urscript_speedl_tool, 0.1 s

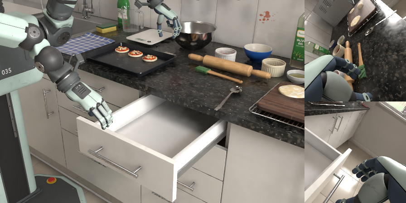R -142 474 824, 20 95 25, 78 0 -62, 58, tips 13 4 104, 18 74 105, 3 75 105, -10 75 102. L 61 381 1295, 0 100 0, -96 0 28, 39, tips 13 -13 105, 20 -65 106, 5 -65 105, -9 -34 56. Camera 1391, 0 46 89, 100 0 0

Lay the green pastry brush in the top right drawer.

speedl(in_tool([-0.070, -0.078, 0.031, -0.01, 0.53, 0.00]), a=5) # right
rq_move(101) # right
set_thumb([0.000, 0.014, 0.000]) # right
set_index([0.000, -0.016, 0.000]) # right
set_middle([0.000, -0.016, 0.000]) # right
set_ring([0.000, -0.016, 0.000]) # right
speedl(in_tool([-0.004, -0.119, 0.003, 0.03, 0.00, -0.59]), a=5) # left
rq_move(142) # left
set_thumb([0.000, -0.026, -0.005]) # left
set_index([0.000, 0.016, -0.005]) # left
set_middle([0.000, 0.016, -0.005]) # left
set_ring([0.000, 0.000, 0.000]) # left
